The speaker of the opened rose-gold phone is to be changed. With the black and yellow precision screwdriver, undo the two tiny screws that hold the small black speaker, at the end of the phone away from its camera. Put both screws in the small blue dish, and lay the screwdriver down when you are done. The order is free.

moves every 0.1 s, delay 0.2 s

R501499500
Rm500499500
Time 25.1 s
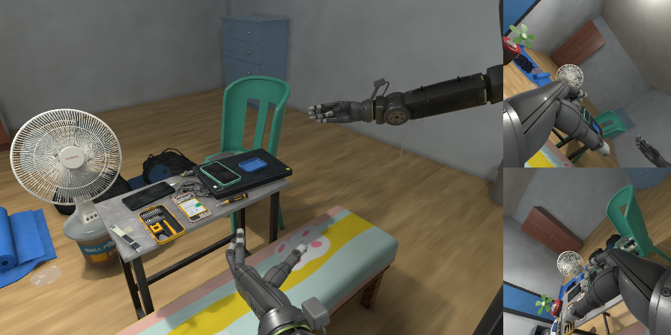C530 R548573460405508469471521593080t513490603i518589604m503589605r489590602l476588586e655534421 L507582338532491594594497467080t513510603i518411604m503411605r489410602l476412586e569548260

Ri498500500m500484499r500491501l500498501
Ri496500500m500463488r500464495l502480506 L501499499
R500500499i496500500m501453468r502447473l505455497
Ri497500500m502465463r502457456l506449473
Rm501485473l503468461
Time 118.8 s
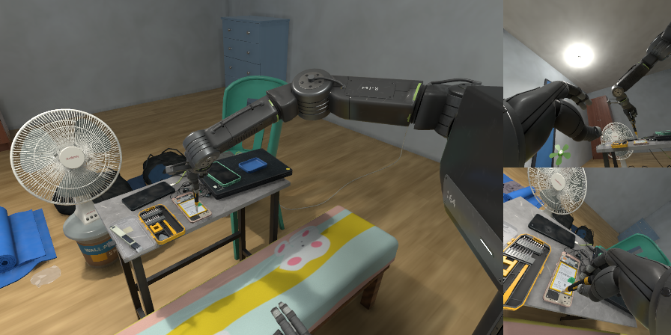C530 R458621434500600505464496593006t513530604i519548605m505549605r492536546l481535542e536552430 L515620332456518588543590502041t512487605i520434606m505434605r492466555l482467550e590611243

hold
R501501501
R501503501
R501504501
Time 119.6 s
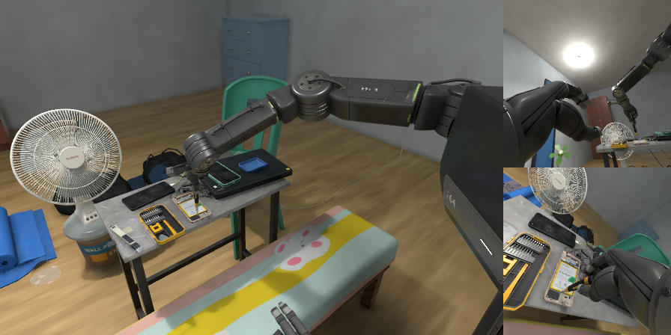C530 R458622434500600505464496593006t513530604i519548605m505549605r492536546l481535542e536552430 L515621332456518588543590502041t512487605i520434606m505434605r492466555l482467550e590611243

Rt501515495i498492497m500493497
Rt501517493i498491496m500492496
Rt502519492i498490496m500491496
hold
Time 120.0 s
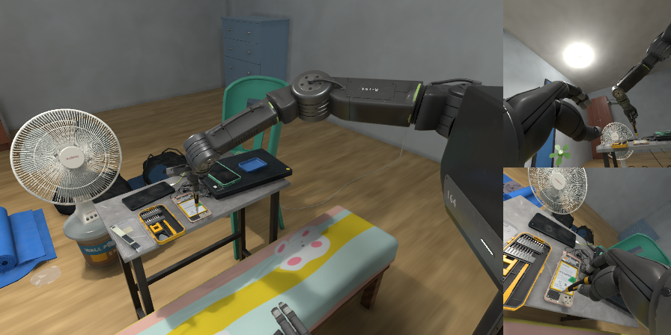C530 R458622434500600505464496593006t513530604i520548605m505549605r492536546l481535542e536553429 L515620332456518588543590502041t512487605i520434606m505434605r492466555l482467550e590611243

hold
Rt502518493
hold
hold
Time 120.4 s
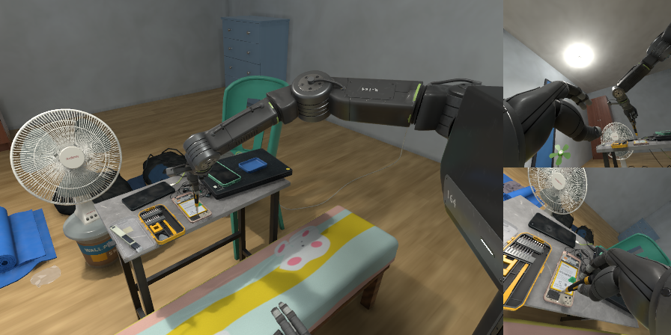C530 R458622434500600505464496593005t512531604i520548605m505550605r492536546l481535542e536553429 L515620332456518588543590502041t512487605i520434606m505434605r492466555l482467550e590611243

R501502501500486500500
R501501501500471500500e513491525
R502501501500460500500
R502501501500457500500
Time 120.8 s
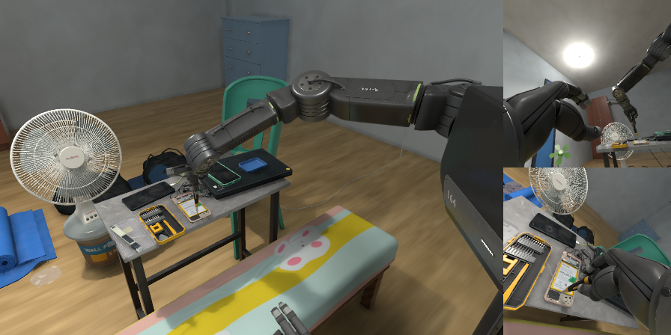C530 R458622434500600505461495592005t512531604i520548605m505550605r492536546l481535542e536553430 L515621332456518588543590502041t512487605i520434606m505434605r492466555l482467550e590611243

R502501501499456500500e521494530
R502501501499455500500
R502501501499455500500
R501501501499455500500
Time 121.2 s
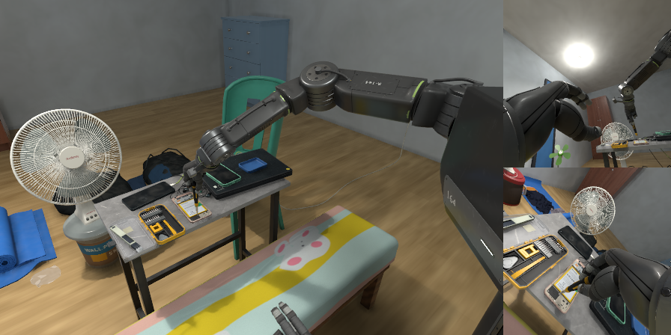C530 R458622434498600505424495564005t512531604i520548605m505550605r492536546l481535542e543549441 L515620332456518588543590502041t512487605i520434606m505434605r492466555l482467550e590611243

R501501501499455500500
R500501502500455500500
R500501502500455501500
R499501502500456501500
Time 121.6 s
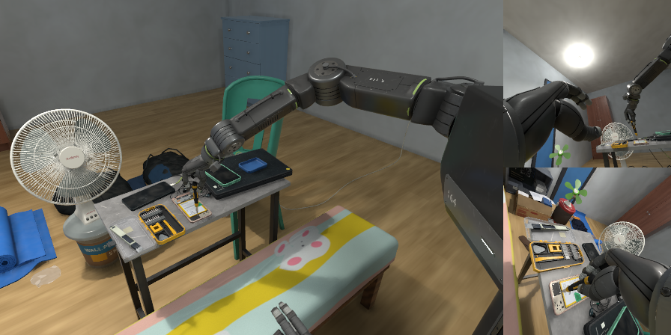C530 R458622434497600503402497518005t512530604i520548605m505550605r492536546l481535542e549549448 L515620332456518588543590502041t512487605i520434606m505434605r492466555l482467550e590610243

R499501502499456501500
R499501501499455501500
R500501501498455501500
R500500499498457501500
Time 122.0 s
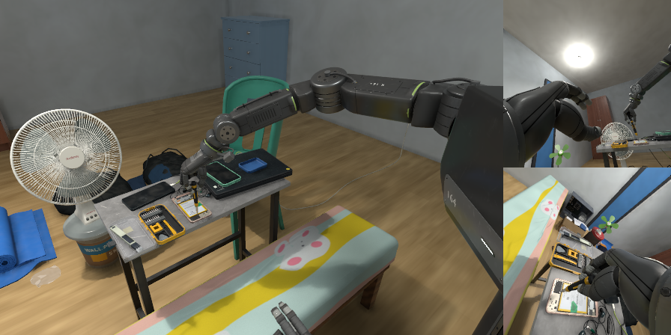C530 R458622435497600502405498468005t512530604i520548605m505550605r492536546l481535542e551556450 L515620332456518588543590502041t512487605i520434606m505434605r492466555l482467550e590610243

R502498498498469501500
R502495497499485501500
R503495499500510501500e510492517
R503495499501531500500t502512496i499493498m500493497
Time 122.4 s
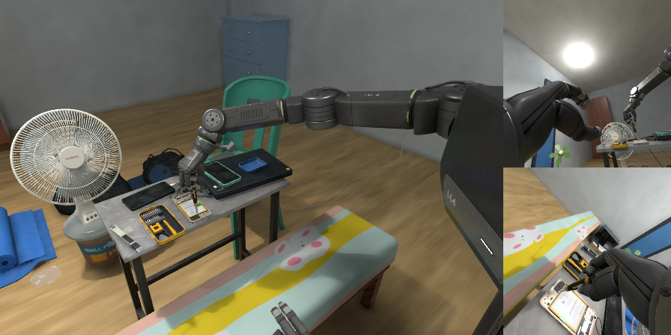C530 R457622435496600499430497428006t512531604i520548605m505550605r492536546l481535542e544564440 L515621332456519588543590502041t512487605i520434606m505434605r492466555l482467550e590611243

R504498499501543500500m499492496
R504499497500547501500t502515495i498492497m499491496
R503499496500547501500t502517493i498491496m499490495
R503499496499547501500t503519492i498490496
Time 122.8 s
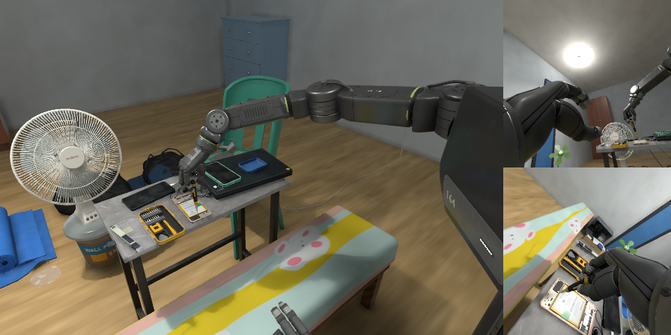C530 R457621435496600501419498441006t513530604i520548605m506550605r492536546l481535542e549560447 L515620332456518588543590502041t512487605i520434606m505434605r492466555l482467550e590611243

R502498497499547501500
R501498498500550501500
R500497499501554501500
R498497499502558502500
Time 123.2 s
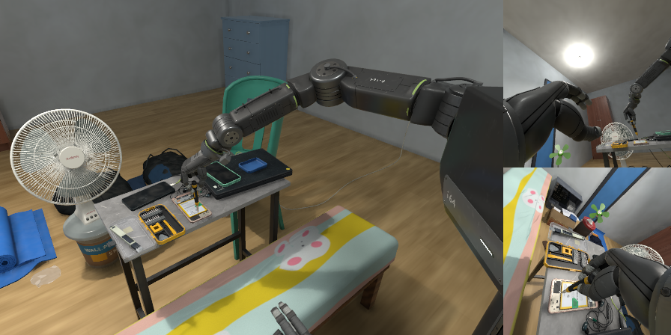C530 R458622434498600503400498498005t513531604i521548605m504549605r492536546l481535542e550549449 L515620332456518588543590502041t512487605i520434606m505434605r492466555l482467550e590611243

R498498499503560501500
R499499499503560501500
R500499498503560500500e467514448
R501500497502547500500t501517493i497489495
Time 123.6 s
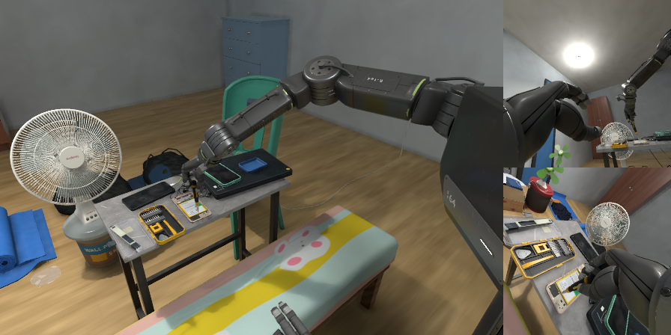C530 R458621434500600505418497557005t513531604i521548605m504549605r492536546l481535542e543547441 L515620332456518588543590502041t512487605i520434606m505434605r492466555l482467550e590611243

hold
R502500498500512499500
Rt501514495i497492497m501492497
Rt501512496i497493497m501493497
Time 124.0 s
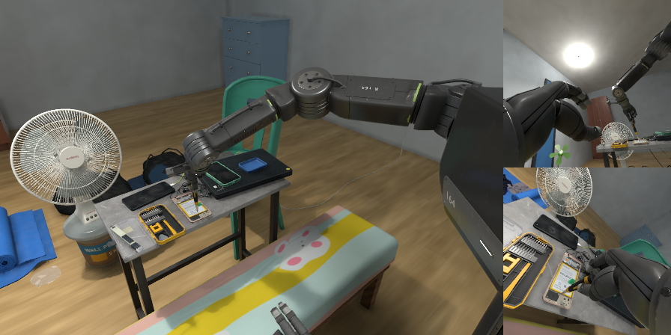C530 R457621434503600506460495592005t513531604i521547605m504549605r492536546l481535542e535551428 L515621332456518588543590502041t512487605i520434606m505434605r492466555l482467550e590611243

hold
hold
Ri499493497m499493496
hold
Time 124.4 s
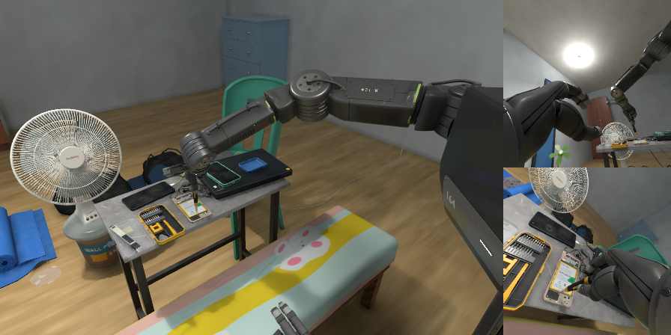C530 R458622434504600506463496593006t513530604i519548605m506549605r492536546l481535542e534552427 L515620332456518588543590502041t512487605i520434606m505434605r492466555l482467550e590611243

hold
R503499500
R504499501
hold
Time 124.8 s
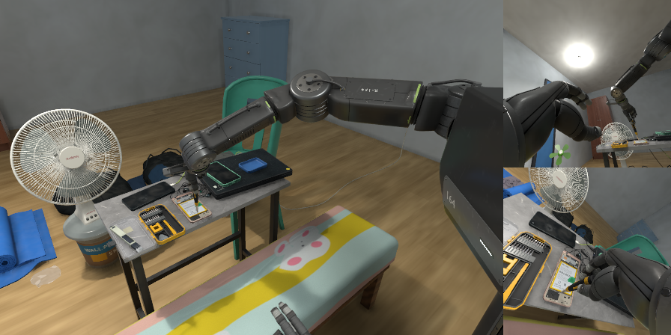C530 R458622434504600506464496593006t513530604i520548605m504549605r492536546l481535542e534552427 L515620332456518588543590502041t512487605i520434606m505434605r492466555l482467550e590611243

hold
hold
hold
hold
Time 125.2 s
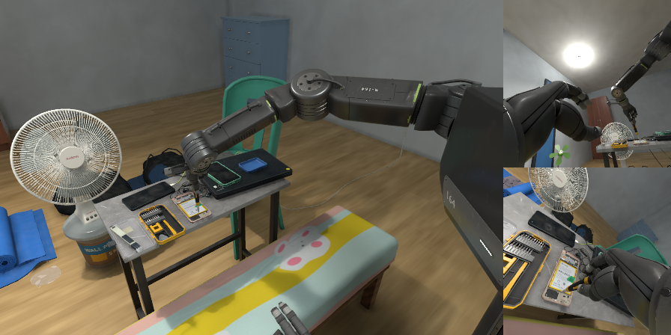C530 R458622434504600506464496593006t513530604i520548605m504549605r492536546l481535542e535551428 L515620332456518588543590502041t512487605i520434606m505434605r492466555l482467550e590611243

hold
hold
R499499498
R498499497
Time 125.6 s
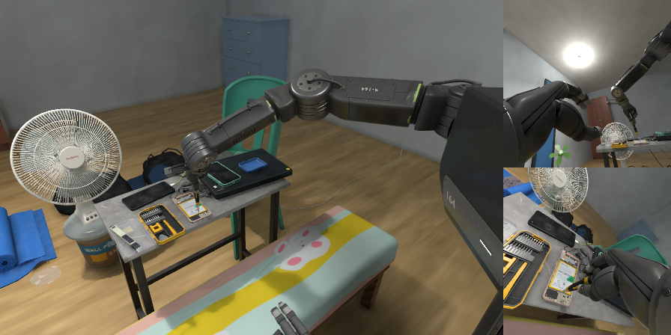C530 R458622434504600506464496593006t513530604i520548605m504549605r492536546l481535542e535551428 L515620332456518588543590502041t512487605i520434606m505434605r492466555l482467550e590611243

hold
hold
hold
hold
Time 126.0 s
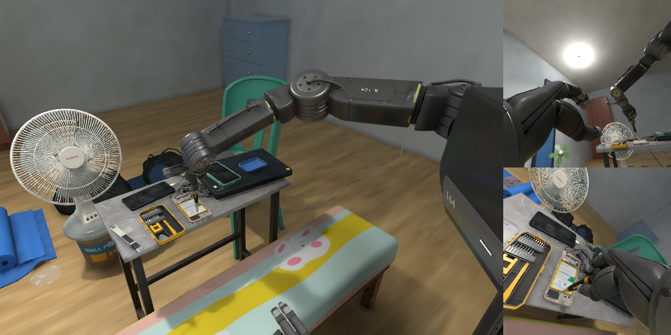C530 R458621433504600506464496593006t513530604i520548605m504549605r492536546l481535542e534552427 L515621332456518588543590502041t512487605i520434606m505434605r492466555l482467550e590611243

hold
hold
hold
R500499500
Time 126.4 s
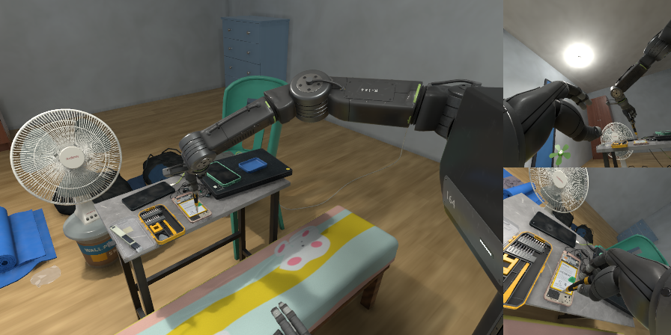C530 R458622433504600506464496593006t513530604i520548605m504549605r492536546l481535542e534552426 L515621332456518588543590502041t512487605i520434606m505434605r492466555l482467550e590611243

R500500500
R500501499
R500502499
R501502500
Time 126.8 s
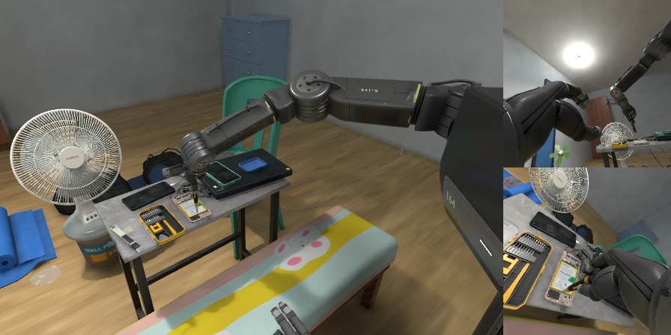C530 R457622433504600506464496593006t513530604i520548605m504549605r492536546l481535542e534552426 L515620332456518588543590502041t512487605i520434606m505434605r492466555l482467550e590611243

R501502500
hold
Rt501514494
Rt501516494i498492497m501492497
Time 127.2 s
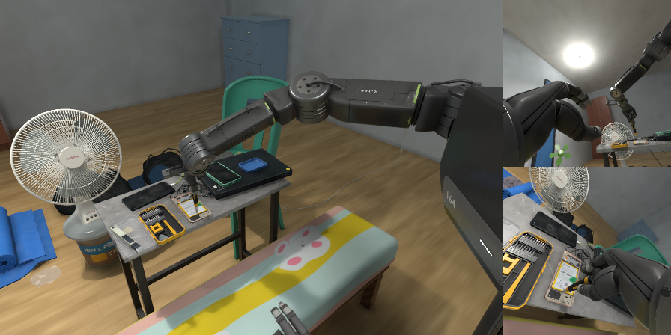C530 R457622433504600506464496593006t513530604i520548605m504549604r492536546l481535542e534552426 L515620332456518588543590502041t512487605i520434606m505434605r492466555l482467550e590611243

Rt502518492i498491496m500491496
Ri497490496
hold
hold
